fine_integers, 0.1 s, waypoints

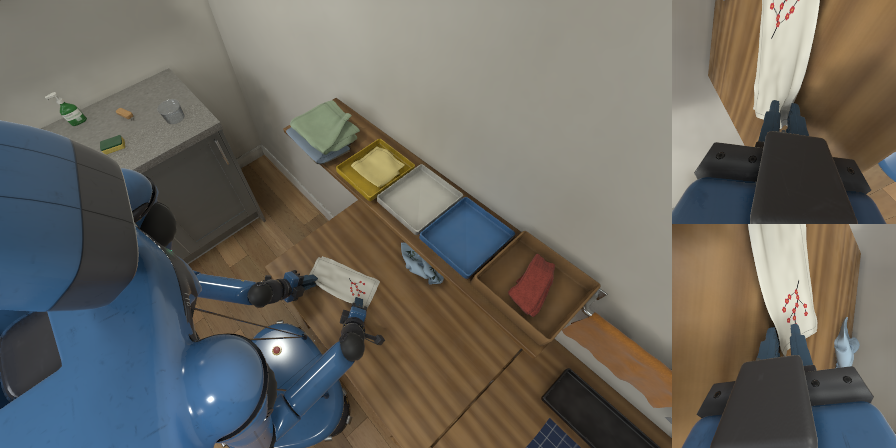R 423 -84 28, 54 54 -65, 63 25 74, 20. L 355 90 28, 77 -3 -64, -63 -24 -74, 15. Base. Camera 205 -392 1138, 28 47 -84, 78 -62 -9
42274,-8351,2773,13405,23095,11963,2025,35477,8983,2765,-19351,15346,-9328,1502,0,0,0

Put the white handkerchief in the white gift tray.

42237,-8328,2769,13507,23162,11929,2017,35474,8990,2693,-19457,15367,-9323,2209,3,-10,-2
